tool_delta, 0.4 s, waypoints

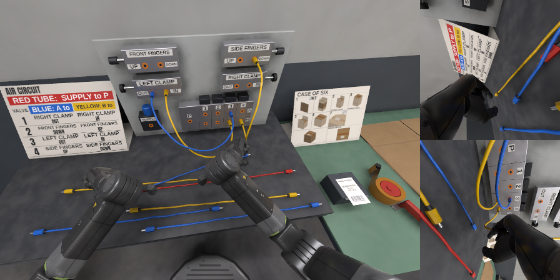R 134 529 387, 69 70 19, -21 -6 98, 11, tips 15 28 125, 15 65 125, 6 44 74, -10 40 66, -21 39 60. L -370 533 249, -67 71 -22, 36 5 -93, 11, tips 15 -28 125, 15 -65 126, 6 -44 74, -10 -40 66, -22 -39 59. Base. Head 0 48. Camera 620, 0 74 67, 100 0 0

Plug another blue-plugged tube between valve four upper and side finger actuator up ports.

R492520525499500500501t500500499i500500500m500500499r500500499l500500500 L505500504500500500501t500500500i499500500m500500500r500500500l500500501 B500499500
